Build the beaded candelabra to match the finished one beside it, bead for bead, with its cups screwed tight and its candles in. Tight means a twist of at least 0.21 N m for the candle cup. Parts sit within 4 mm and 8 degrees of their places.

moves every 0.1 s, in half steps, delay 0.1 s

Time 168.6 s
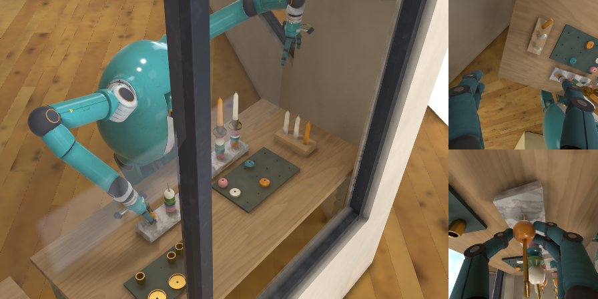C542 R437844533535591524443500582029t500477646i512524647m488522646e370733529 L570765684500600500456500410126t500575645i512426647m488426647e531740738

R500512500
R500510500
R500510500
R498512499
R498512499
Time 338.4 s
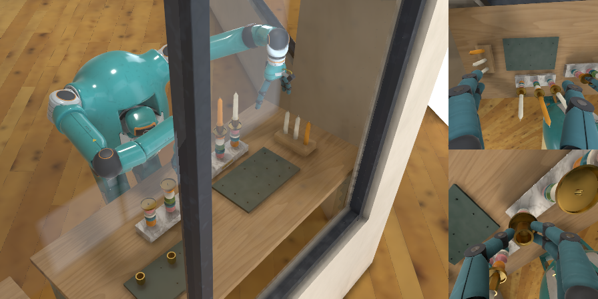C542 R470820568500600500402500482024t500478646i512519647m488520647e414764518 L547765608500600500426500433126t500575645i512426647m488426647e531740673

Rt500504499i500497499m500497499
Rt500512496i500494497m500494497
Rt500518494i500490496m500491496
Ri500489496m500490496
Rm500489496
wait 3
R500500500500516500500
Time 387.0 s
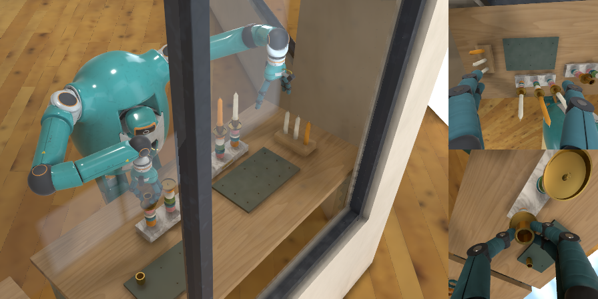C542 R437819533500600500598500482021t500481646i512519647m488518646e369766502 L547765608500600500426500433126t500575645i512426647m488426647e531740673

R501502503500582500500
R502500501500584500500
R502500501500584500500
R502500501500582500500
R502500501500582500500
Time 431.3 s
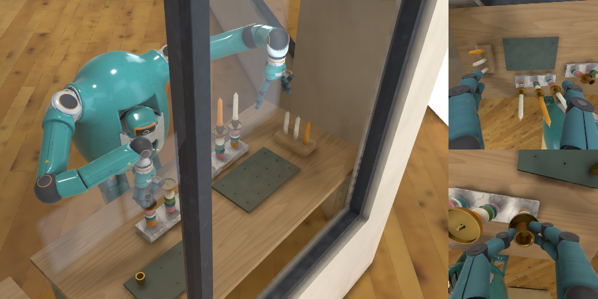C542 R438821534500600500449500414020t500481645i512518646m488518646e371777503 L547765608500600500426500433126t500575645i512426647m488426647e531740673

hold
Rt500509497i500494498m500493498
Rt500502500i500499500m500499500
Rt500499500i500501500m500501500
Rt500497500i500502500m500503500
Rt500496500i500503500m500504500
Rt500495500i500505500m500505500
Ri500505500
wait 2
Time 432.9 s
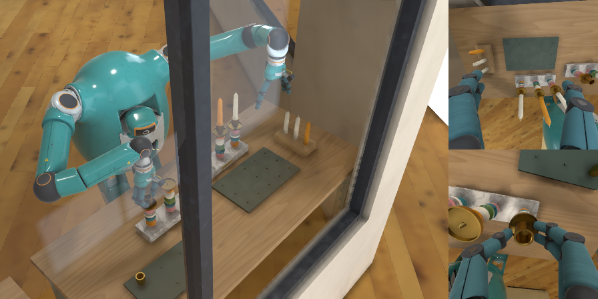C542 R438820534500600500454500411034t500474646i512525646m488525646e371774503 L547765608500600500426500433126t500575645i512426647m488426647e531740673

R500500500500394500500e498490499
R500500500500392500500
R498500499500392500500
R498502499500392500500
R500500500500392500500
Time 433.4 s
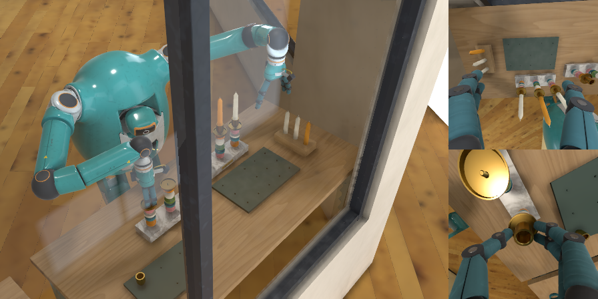C542 R438820534500600500545500411034t500474646i512525646m488525646e370772502 L547765608500600500426500433126t500575645i512426647m488426647e531740673

R500500500500392500500
R500500500500392500500
R500500500500410500500
R500500500500452500500
R500500500500486500500
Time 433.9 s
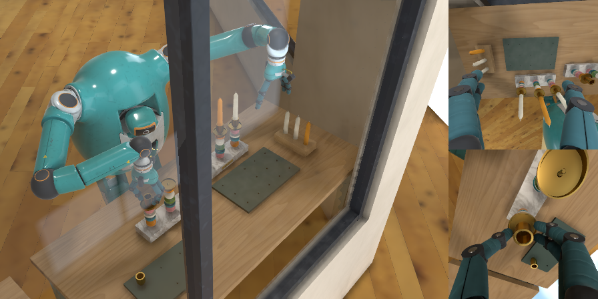C542 R437820534500600500599500487034t500474646i512525646m488525646e370771502 L547765608500600500426500433126t500575645i512426647m488426647e531740673

hold
hold
Rt500506499i500496500m500496500
hold
Rt500506500i500496500m500496500
Rt500499500i500496500m500496500
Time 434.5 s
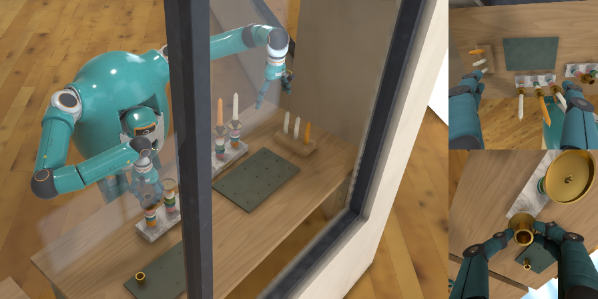C542 R437820534500600500600500494028t500477645i512523646m488522646e370771502 L547765608500600500426500433126t500575645i512426647m488426647e531740673

Rt500499500i500496500m500496500
Ri500496500m500496500
Ri500496500m500495500
Ri500496500m500501500
R500500500i500501500m500499500
Rt500508498i500496498m500495498
Rt500515495i500490496m500488496
Rt500516494i500488496m500487496
Rt500515494i500488496
R500500500500502500500m500488496
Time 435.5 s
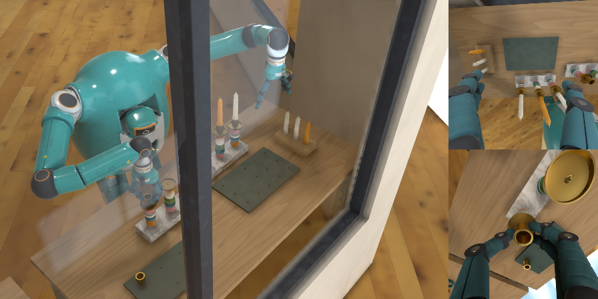C542 R438820534500600500600500494021t500479645i512516646m488517646e370771502 L547765608500600500426500433126t500575645i512426647m488426647e531740673

R500500500500508500500
R500500500500514500500
R500500500500516500500t500517494i500488496m500486495
R500500500500514500500t500519492i500486495m500484494
R500498500500514500500t500521491i500485494m500483493
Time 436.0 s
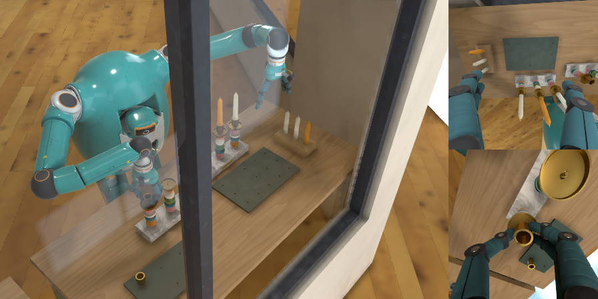C542 R438820534500600500599500484020t500479645i512516646m488517646e370771502 L547765608500600500426500433126t500575645i512426647m488426647e531740673

R500498500500514500500
R500500500500510500500
R500500500500508500500
R500498500500508500500
hold
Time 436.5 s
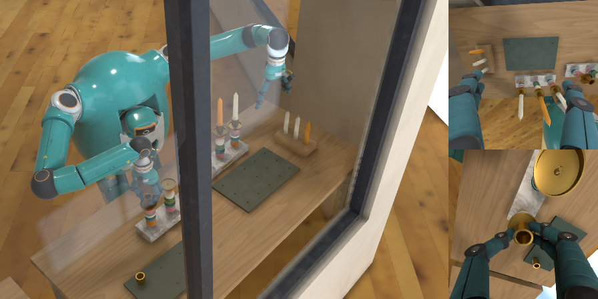C542 R438820534501600500597499476020t500479645i512516646m488517646e370772502 L547765608500600500426500433126t500575645i512426647m488426647e531740673

R500500500500506500500
R500500500500506500500
R500498500502506501500
R500498500502508501500
R500500500500508500500
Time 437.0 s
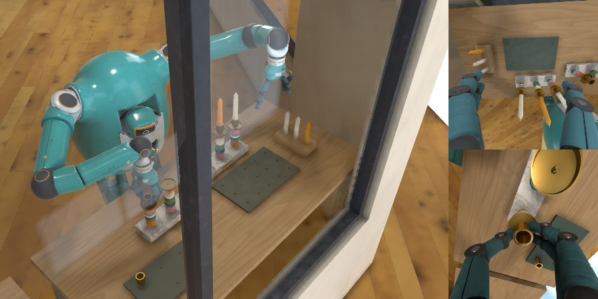C542 R438820534500600500596500471020t500479645i512516646m488517646e370772502 L547765608500600500426500433126t500575645i512426647m488426647e531740673

R500500500500506500500
R500498500500506500500
R500498500500508500500
R500498500500512500500
R500498500500516500500
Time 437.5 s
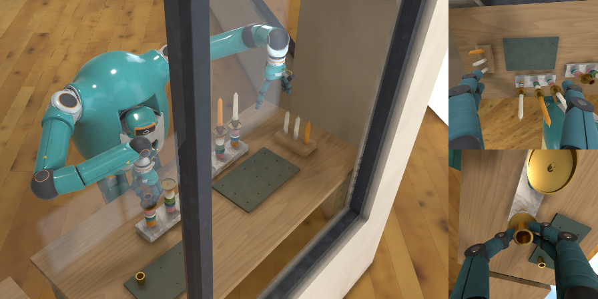C542 R438820534500600500594500466020t500479645i512516646m488517646e370772502 L547765608500600500426500433126t500575645i512426647m488426647e531740673

R500498500500516500500
R500498500499516502500
R500500500499516502500
R500500500500516500500
R500500500500516500500
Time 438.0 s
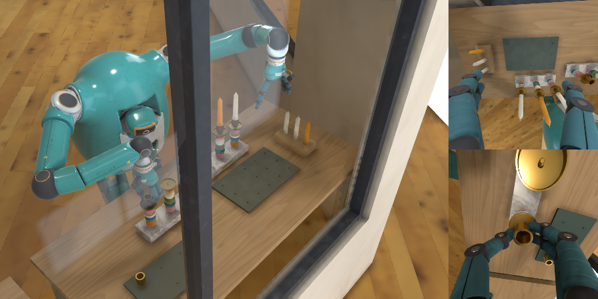C542 R438820534500600500589500454020t500479645i512516646m488517646e371772502 L547765608500600500426500433126t500575645i512426647m488426647e531740673

R500500500500516500500
R500500500500516500500
R500500500500516500500
R502498501500516500500
R502498501500516500500
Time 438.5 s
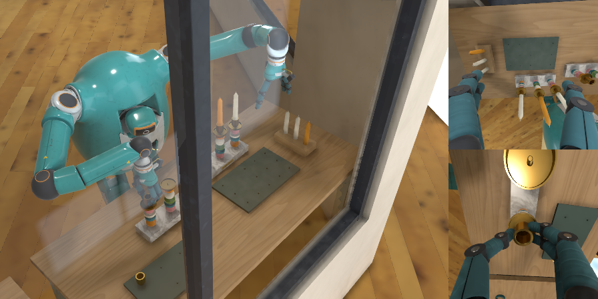C542 R438820534500600500581500442020t500479645i512516646m488517646e370772502 L547765608500600500426500433126t500575645i512426647m488426647e531740673

R500498500500516500500
R500498500500516500500
R500500500500518500500
R500500500500518500500e498492499
R500498500500516500500
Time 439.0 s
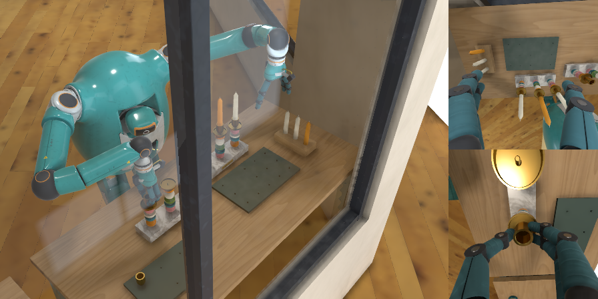C542 R438820534500600500572500431020t500479645i512515646m488517646e370772502 L547765608500600500426500433126t500575645i512426647m488426647e531740673

R500498500500516500500
R499498497500516500500
R499498497500516500500i500487495m500481492
R498500499500516500500
R498500499500516500500
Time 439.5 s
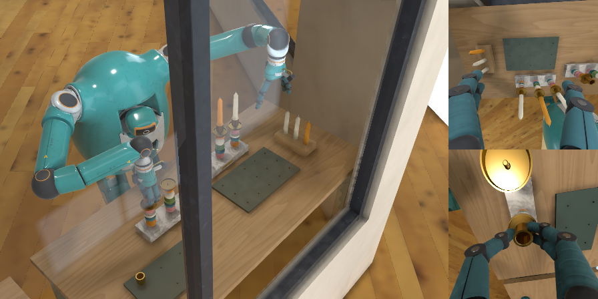C542 R438820534500600500562500422019t500479645i512514646m488518646e371771502 L547765608500600500426500433126t500575645i512426647m488426647e531740673

R496500498502516501500
R496500498502514501500
R496500498500510500500
R496500498499508502500
R495500497499506502500
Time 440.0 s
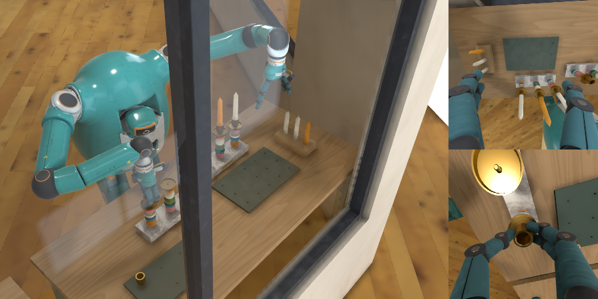C542 R438820534501600500553500415019t500480645i512513645m488518646e370772502 L547765608500600500426500433126t500575645i512426647m488426647e531740673

R496500496500506500500
R496500496500508500500
hold
R495500497499506502500
R495500497499508502500
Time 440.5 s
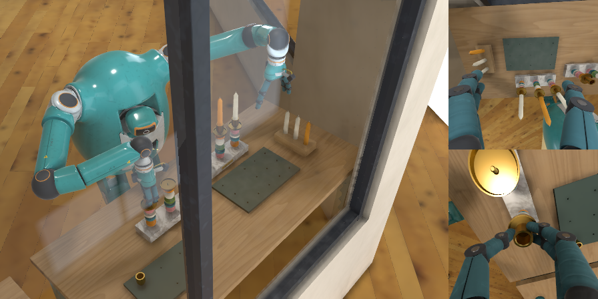C542 R438820534501600500550500413019t500480645i512513645m488518646e371772502 L547765608500600500426500433126t500575645i512426647m488426647e531740673

R495500497500508500500
R498500499500498500500
hold
R498500499i500490496m500480492
hold
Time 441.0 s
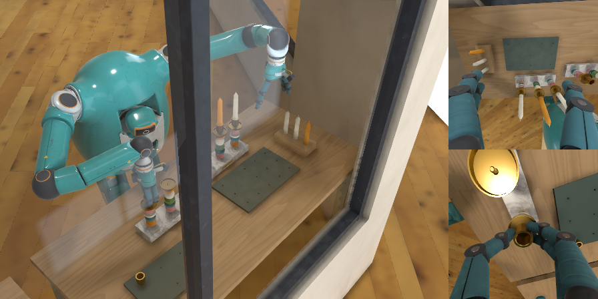C542 R438820534500600500549500413019t500480645i512513645m488518646e371772502 L547765608500600500426500433126t500575645i512426647m488426647e531740673

hold
R498500499500504500500
R498500499500506500500
R498500499500506500500
R498500499500506500500
R498500499500508500500
R498500499500508500500
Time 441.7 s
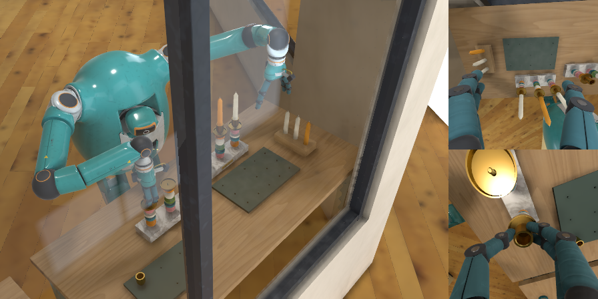C542 R438820534501600500547500411019t500480645i512513645m488518646e371772502 L547765608500600500426500433126t500575645i512426647m488426647e531740673

R498500499500506500500
R498500499500506500500
hold
hold
Rt500516494i500493497m500484494
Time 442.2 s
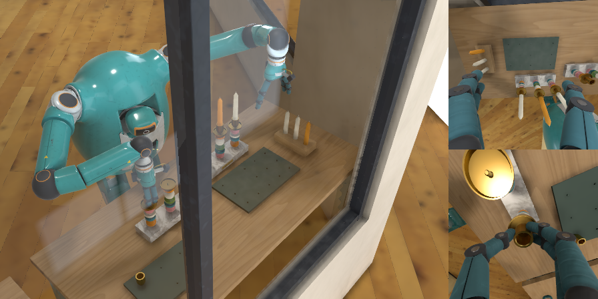C542 R438820534501600500543499410019t500480645i512513645m488518646e371772503 L547765608500600500426500433126t500575645i512426647m488426647e531740673

Rt500505498i500498499m500494498
Rt500499500i500501500m500501500
Rt500498500i500502500m500502500
Rt500497500i500503500m500503500
Rt500496500i500505500m500503500
Rm500503500
Rt500499500i500503500
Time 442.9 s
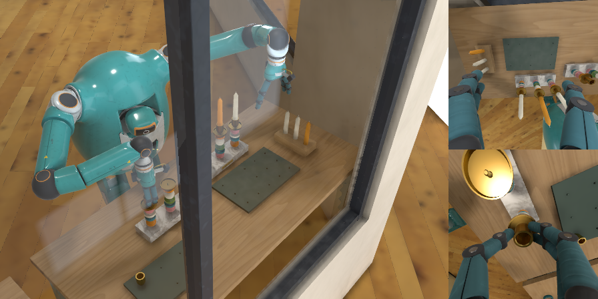C542 R438820534501600500542499409026t500476645i512517646m488522647e371772503 L547765608500600500426500433126t500575645i512426647m488426647e531740673

Rt500501500i500503500m500502500
Ri500505501
Rt500500501i500505501
Ri500504501
hold
R500498500i500502500
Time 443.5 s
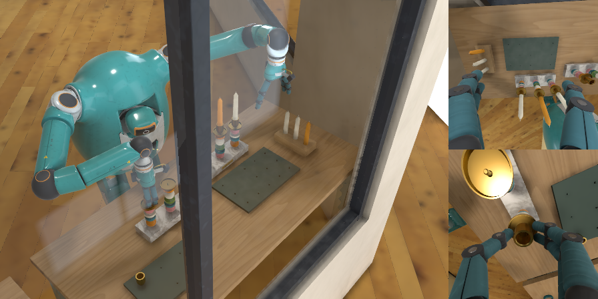C542 R438820534501600500542500409033t500474646i512524647m488525647e371772502 L547765608500600500426500433126t500575645i512426647m488426647e531740673

R500494500
R500488500
R500480500
R498474499
R501468498
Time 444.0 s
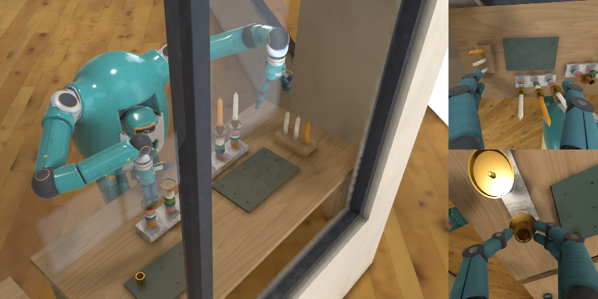C542 R438817534501600500542499409033t500474646i512525647m488525647e371771502 L547765608500600500426500433126t500575645i512426647m488426647e531740673

R502466496500496500500
R501470489500490500500e498476499
R498478481502484501500e490472497
R500490473502478501500e486472497
R502502465500472500500
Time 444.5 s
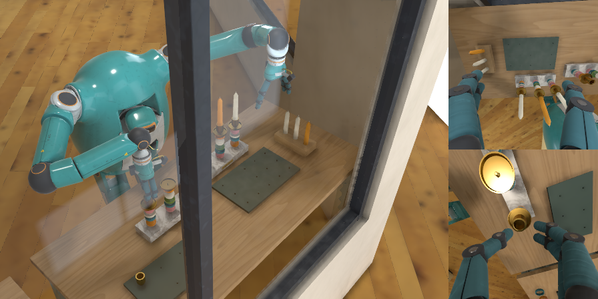C542 R438809531500600500550500414034t500474646i512525647m488525647e370764502 L547765608500600500426500433126t500575645i512426647m488426647e531740673

R502502461498470499500
R502504461500468500500
R502504461500468500500
R502504461500468500500
R502504461498468499500
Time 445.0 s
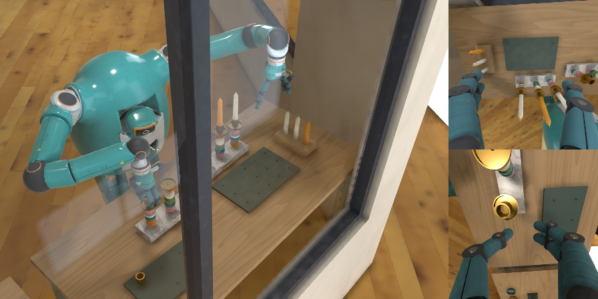C542 R438810520500600501573500432034t500474646i512525647m488525647e367763502 L547765608500600500426500433126t500575645i512426647m488426647e531740673

R503506463498468499500
R501506462500466500500
R502506461499468502500
R502506461499468502500
R501506462500466500500
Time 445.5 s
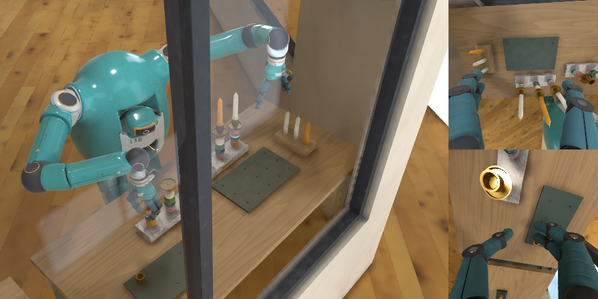C542 R439811509500600500591500458034t500474646i512525647m488525647e365764502 L547765608500600500426500433126t500575645i512426647m488426647e531740673

R500508460500468500500
R499514457498468499500
R495522455498468499500
R493526452500468500500
R493530452500468500500
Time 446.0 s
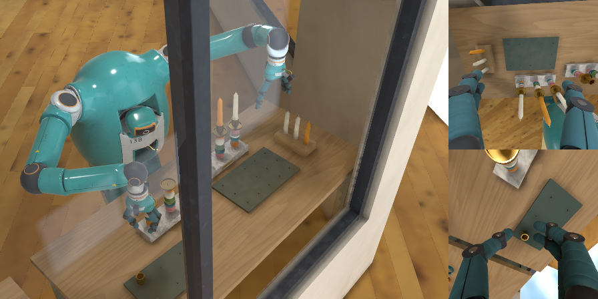C542 R438816498500600500599500488034t500474646i512525647m488525647e364765502 L547765608500600500426500433126t500575645i512426647m488426647e531740673

R494534453500468500500
R495536451498466499500
R494536453498466499500
R494538454500468500500
R495540455500470500500
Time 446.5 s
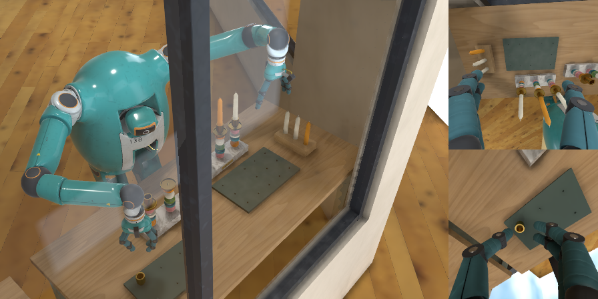C542 R436825484500600500598500519034t500474646i512525647m488525647e364769502 L547765608500600500426500433126t500575645i512426647m488426647e531740673

R495540462498474499500
R495540471498480499500
R498544481500488500500
R500544491500494500500
R500540496
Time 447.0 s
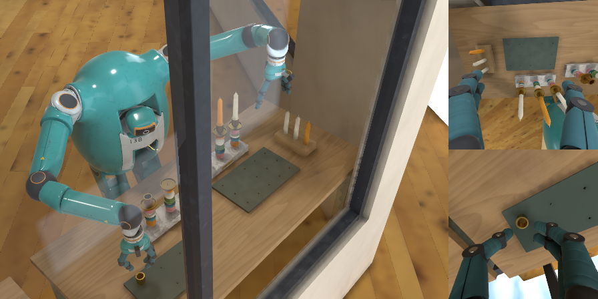C542 R435837476500600501593500537034t500474646i512525647m488525647e366774503 L547765608500600500426500433126t500575645i512426647m488426647e531740673

R499534497
R498524499
R498514499
R500506500
hold
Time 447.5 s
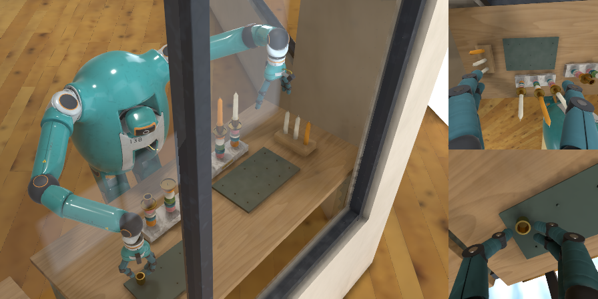C542 R435844475500600500593500538034t500474646i512525647m488525647e366777503 L547765608500600500426500433126t500575645i512426647m488426647e531740673

hold
R500504500
R499510497
R499518497
R499522497500498500500
R498526499
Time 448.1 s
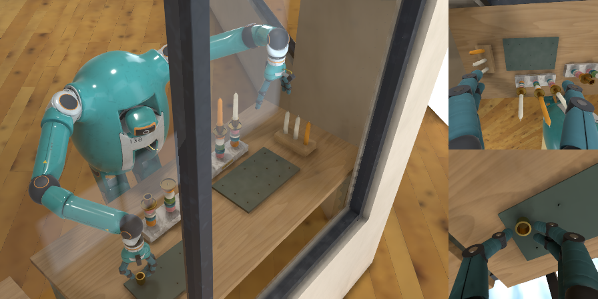C542 R435846475500600500593500537034t500474646i512525647m488525647e367779503 L547765608500600500426500433126t500575645i512426647m488426647e531740673

R500526500
R500520500
R501510498
R500504500
hold
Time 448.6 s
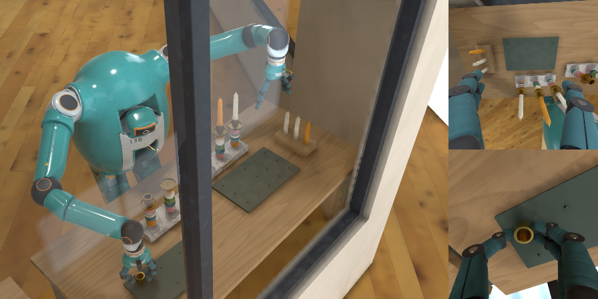C542 R435851475500600500592500538034t500474646i512525647m488525647e367781504 L547765608500600500426500433126t500575645i512426647m488426647e531740673

hold
hold
R499500502
R498500504
hold
hold
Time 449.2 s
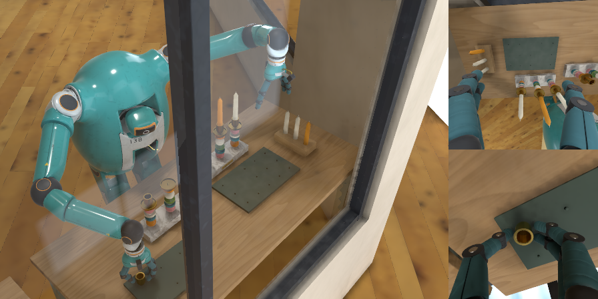C542 R435852475500600500592500538034t500474646i512525647m488525647e367781504 L547765608500600500426500433126t500575645i512426647m488426647e531740673

R500500500
hold
Rt500505500i500496500m500495500
Rt500506500i500495500m500494500
Rt500506500
Rt500501500i500495500m500494500
Ri500495500m500499499
Ri500495500
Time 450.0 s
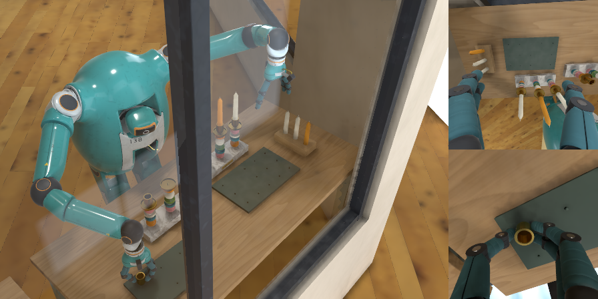C542 R435852475500600500592500538024t500479646i512520647m488520647e367781504 L547765608500600500426500433126t500575645i512426647m488426647e531740673

Ri500495500m500500499
Rt500505498i500499499m500497499
Rt500508497i500497498m500494499
R500500500m500495499
Rt500507498i500496499m500495499
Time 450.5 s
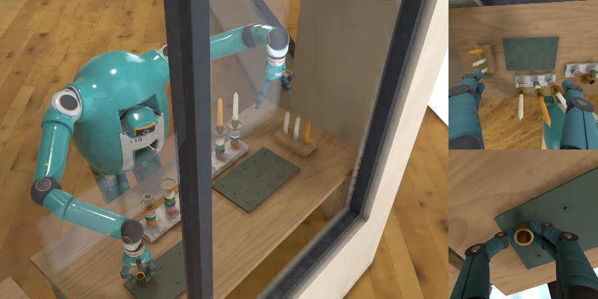C542 R435852475500600500592500538023t500479646i512518647m488519646e367781504 L547765608500600500426500433126t500575645i512426647m488426647e531740673

Ri500495499m500494499
R500496500
R500492500
R500486500m500494498
R500478500t500507498
